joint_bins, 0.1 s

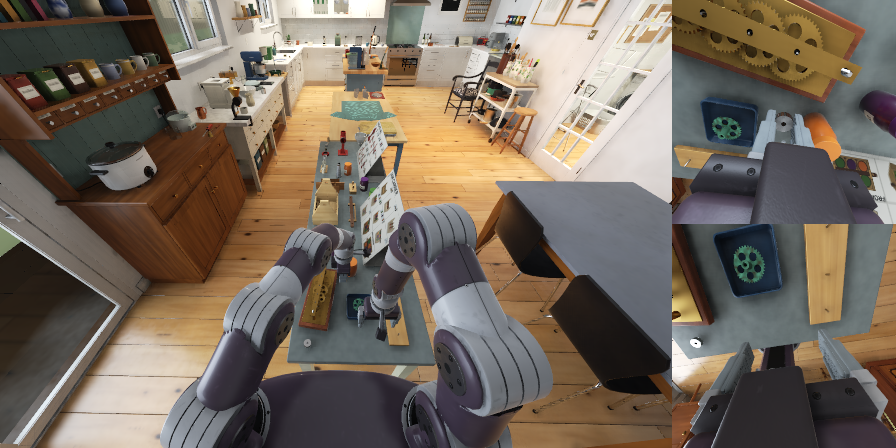R joints -12 16 41 115 1 8 11, 323 -131 134, 0 0 -100, 0 -100 0, 94. L joints -25 63 16 58 0 42 114, 530 -28 80, 0 0 -100, 100 0 0, 24. Torso joints 809. Base. Camera 25 -1 868, 72 0 -70, 0 -100 0

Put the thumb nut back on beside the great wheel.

128 128 128 128 128 128 128 254 130 125 127 129 128 131 139 50 128 128 128 128
